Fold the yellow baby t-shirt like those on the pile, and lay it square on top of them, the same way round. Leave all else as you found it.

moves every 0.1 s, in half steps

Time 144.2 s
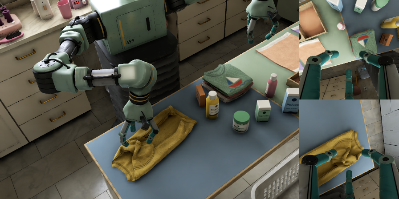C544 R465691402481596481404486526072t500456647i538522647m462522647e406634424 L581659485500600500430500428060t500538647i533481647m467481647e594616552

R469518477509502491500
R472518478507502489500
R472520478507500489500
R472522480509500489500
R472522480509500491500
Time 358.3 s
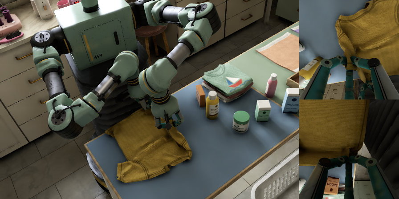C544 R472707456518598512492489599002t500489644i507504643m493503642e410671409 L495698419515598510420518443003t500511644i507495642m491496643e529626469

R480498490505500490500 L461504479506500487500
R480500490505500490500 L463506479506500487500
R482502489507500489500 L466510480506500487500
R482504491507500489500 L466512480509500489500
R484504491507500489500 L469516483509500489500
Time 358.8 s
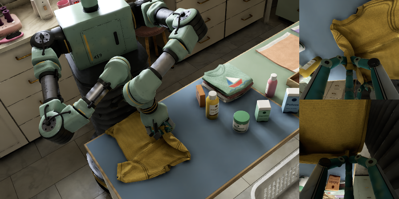C544 R468707454525595517491485599002t500489644i507504643m493503642e401675408 L488700415523596515422528444004t500511643i507495642m491496643e517626461

R485506492507500489500 L472520484509500489500
R487508492507500489500 L475522487506500487500
R487510494508500491500 L477524489506500487500
R490510495508500491500m519490487 L482524491506502487500
R492510496506500492500 L485524492507500489500t500485492
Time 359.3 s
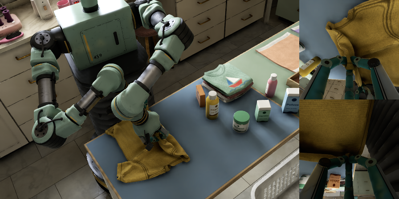C544 R466709452532592521490481598002t500489644i507503643m493503642e392681408 L483705412531593521425537446004t500511643i507495642m491496643e505629455

R496510499506500492500 L488524496505500490500
R496510499504500492500t500516491 L491524497504500492500
R498510501 L496520499503500495500
R499508503 L498518501i482511487
R501506502 L501512502t500485491
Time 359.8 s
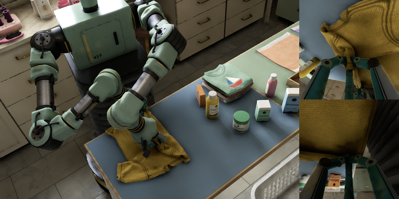C544 R465712452535591524489479597002t500489644i507504643m493503643e388686409 L482710411535591523427542447004t500510644i507495643m491496644e499633453

L501510502
hold
hold
L499498504
hold
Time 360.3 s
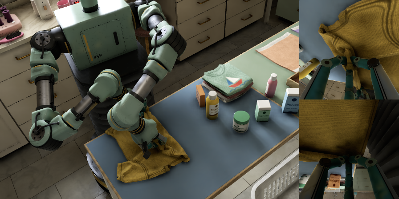C544 R465712451535591524489479597002t500489644i507504643m493503643e388686409 L482711411535591523427542447004t500510644i507495643m491496644e499634452

hold
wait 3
R503498503 L503496503
L504498505
hold
R501498504
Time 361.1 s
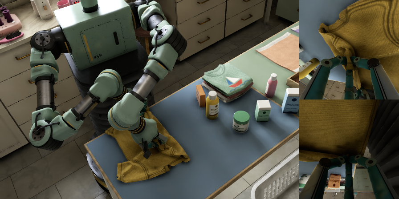C544 R466712452535591524489479597002t500489644i507504643m493503643e388686409 L482711411535591523427542447004t500510644i507495643m491496644e499634453

hold
hold
hold
L501496502
hold
hold
hold
hold
hold
hold
L501498504
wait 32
Ri481489486
hold
hold
hold
hold
hold
hold
hold
hold
R501500502 L501500504
R501502502 L504502507
R501504502 L507504508
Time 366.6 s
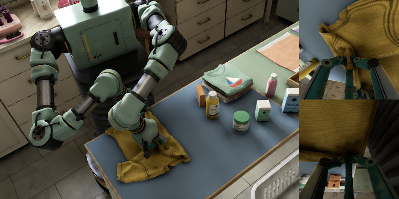C544 R466712452535591523489479597002t500489644i507504643m493503643e388686409 L482711411535591523427542447004t500510644i507495643m491496644e500634453

R501504502 L509504509
R501504504 L509504508
R501504502i481490487 L509504508t500485492
R499502503t500511494i487493492m513493492 L506502504t500490495i488508492m515507491
R496500501t500500499i500500499m500501499 L501500502t500502500i501501500m502500499
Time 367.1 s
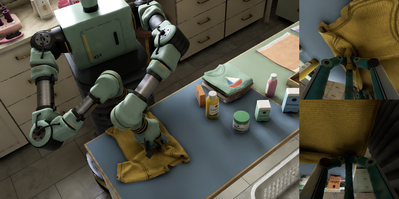C544 R466714452535591523489479597002t500489645i507504643m493503643e388687409 L484712412535591523427542447004t500510644i507495643m491496644e502634453

R496498499t500491502i510506503m490507503 Lt500510502i510496503m492495502
R496496499i510506504m490507504 L494496500t500510503i511495504m491494503
R496494499t500487502i513508503m487508504 L496494499t500512503i513493504m488492503
R496492499t500494501i506504502m494503502 L496492499t500506501i507496502m494496502
R496492499t500493500i506504500m494504500 L496492499t500506500i506496500m494496500
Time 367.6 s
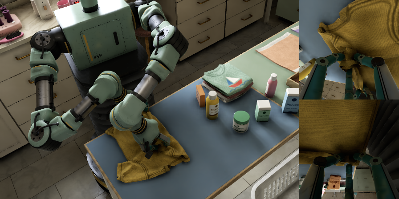C544 R465713451535591524489479597030t500476647i520511647m480511647e386687409 L483712412535591523427542447031t500524647i520488647m480488647e500634453

R496490499m496502500 L496490499m497498500
R496490499 L494490500
R496488499 L496488499
R496488499 L496488499
R496484501 L496486499
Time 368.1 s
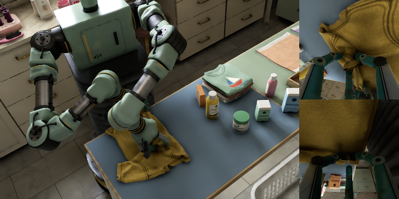C544 R464712450535591523489479597038t500473646i523513646m477513647e386685409 L482710411535591523427542447038t500527647i523486646m477487647e499634453

R496476499 L496484499
R496468499 L494478500
R493462498 L493472498
R491456497 L493468498
R485454494 L493464498
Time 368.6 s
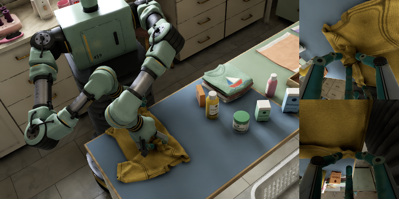C544 R463706450535591523489479597038t500473646i523513646m477513647e386682407 L481706410535591523427542447038t500527647i523486647m477487647e497631453

R482454489 L496462499
R475456483 L496460501
R471456476500498500500 L499460503
R466456469496490501500 L503462508498494501500
R462456462494480502500 L508462510495488504500
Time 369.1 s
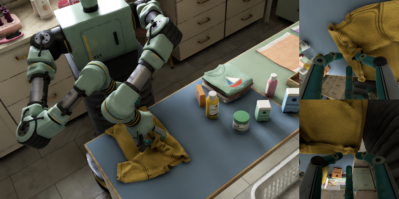C544 R457698445535591524488479597038t500473646i523513646m477513647e381675405 L480699410535591523427542446038t500527647i523486647m477487647e496626454

R458460457491472503500 L514462516492484507500
R457462453489468504500 L518462523490482508500
R459468453489468504500 L523464530490482508500
R460474450489468504500 L524464534490482508500
R465482451489468504500 L527466537490482508500
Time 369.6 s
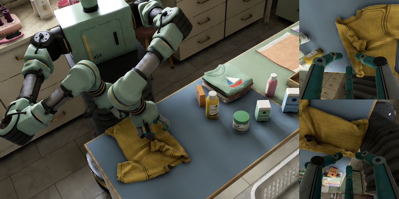C544 R449691436528593524469486594038t500473646i523513646m477513647e372665403 L483692414528594521432535436038t500527647i523486647m477487647e506621458

R466488450489468504500 L529470541492482507500
R473492450488468502500 L529472543492480507500
R476494447488468502500 L529478543492480507500
R478496442488468502500 L527482542490482508500
R482498439489468504500 L524488540490482508500
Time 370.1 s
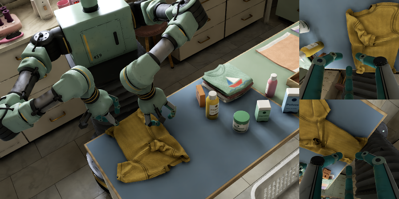C544 R443690425522595522449492585038t500473646i523513646m477513647e365657403 L488688421521596518440527425038t500527647i523486647m477487647e519618465

R482500434487468504500 L522492539490482508500
R486500433487468504500 L520496540492482507500
R490500432486466503500 L518498540492482507500
R494498430488466502500 L516498541492482507500
R496500432488468502500 L517498543490480508500
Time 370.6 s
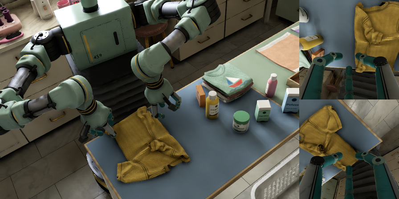C544 R440690411515597518431497572038t500473646i523513646m477513647e364650403 L492687429514598514448519417038t500527647i523486647m477487647e530619473

R501500434489468504500 L515498544490480508500
R509502440487468504500 L515498544490480508500
R515502444487468504500 L513498546492482507500
R521506449486468503500 L513500546492482507500
R523510450488468502500 L513500546492482507500
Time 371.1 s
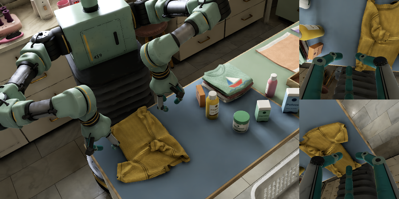C544 R442691398509599513416500555038t500473646i523513646m477513647e368645402 L494687437508599508459511409038t500527647i523486647m477487647e540621481

R524516452488468502500 L511500547490482508500
R523522454488470502500 L511500545492484507500
R522526459488472502500 L508500544492484507500
R519526462490476501500 L507502540494486506500
R516524467492478503500 L506502536493488504500
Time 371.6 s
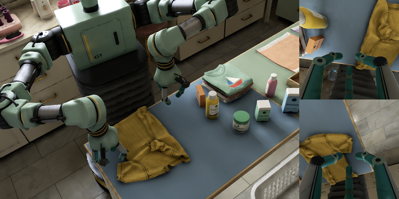C544 R446696388506600507407503536038t500473646i523513646m477513647e375644402 L496688445502600503470503405038t500527647i523486647m477487647e548624489

R514522472492482503500 L504500530495490504500
R510516480494486502500 L502500525497492503500
R508510485496490499500 L502500518497494503500
hold
L500498506
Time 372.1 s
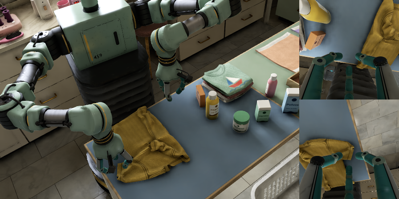C544 R449699383504600504404503527038t500473646i523513646m477513647e379644402 L497688450500600500475500403038t500527647i523486647m477487647e552626493

hold
R499498503498500501500
hold
hold
hold
hold
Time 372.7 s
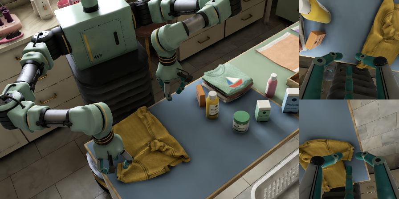C544 R449700383504600504404503526038t500473646i523513646m477513647e379644402 L497688450500600500475500403038t500527647i523486647m477487647e552626494

hold
L496498501
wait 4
L496498501500498500500t500499500i499501500
L489498499500494500500
L482498497500490500500
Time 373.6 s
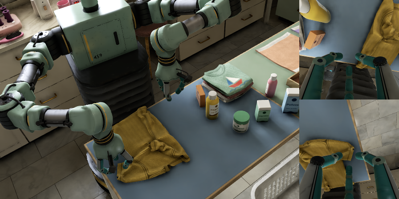C544 R449700383504600504404503526038t500473646i523513646m477513647e379644402 L496688449500600500476500403037t500526647i523487646m477487647e552626493

L475498496500486500500
L469498496499482498500
L464498493499478498500
L457500491499474498500
L452500489499472498500
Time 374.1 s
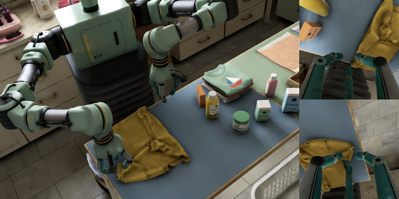C544 R449700383504600504404503526038t500473646i523513646m477513647e379644401 L491688448501600500488500401036t500526647i522487646m477487647e548626488

L447500488500470500500
L447502486500468500500
L447502486500466500500
L446504484499466498500
L446502484499466498500
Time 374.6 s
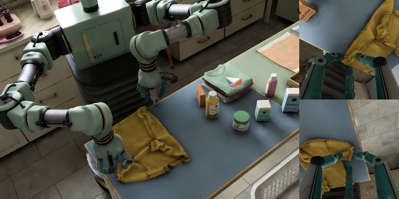C544 R449700383504600504404503526038t500473646i523513646m477513647e379644402 L480689445501600500511500401036t500526647i522487646m477487647e541628478

L446504482499466498500
L446504482499466498500
L447506482499466498500
L447506480499466498500
L449506479500464500500
